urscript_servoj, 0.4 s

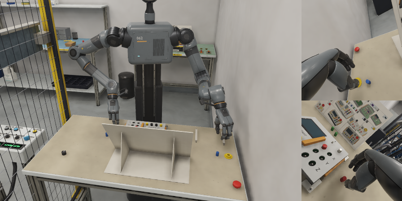R joints -26 69 -48 130 -27 -47 87, 296 -232 69, 0 0 -100, 100 0 0, 35, tips 16 21 123, 26 73 125, 6 73 125, -13 40 67. L joints 9 25 -11 97 8 -68 33, 595 327 140, 0 0 -100, -97 -26 0, 35, tips 17 -21 123, 26 -72 125, 6 -72 125, -13 -40 66. Torso joints 814. Camera 1590 -121 863, -89 7 -45, 8 100 0
servoj([-0.4541, 1.2042, -0.8415, 2.2663, -0.4717, -0.8286, 1.5194]) # right
rq_move(162) # right
set_thumb([0.016, 0.021, 0.123]) # right
set_index([0.026, 0.073, 0.125]) # right
set_middle([0.006, 0.073, 0.125]) # right
set_ring([-0.013, 0.040, 0.067]) # right
servoj([0.1533, 0.4445, -0.1933, 1.6985, 0.1365, -1.1922, 0.5756]) # left
rq_move(162) # left
set_thumb([0.017, -0.021, 0.123]) # left
set_index([0.026, -0.072, 0.125]) # left
set_middle([0.006, -0.072, 0.125]) # left
set_ring([-0.013, -0.040, 0.066]) # left
set_torso([0.814])

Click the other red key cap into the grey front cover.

servoj([-0.4507, 1.1776, -0.8477, 2.2249, -0.4888, -0.8079, 1.5231]) # right
rq_move(161) # right
set_ring([-0.013, 0.041, 0.066]) # right
rq_move(163) # left
set_index([0.026, -0.072, 0.124]) # left
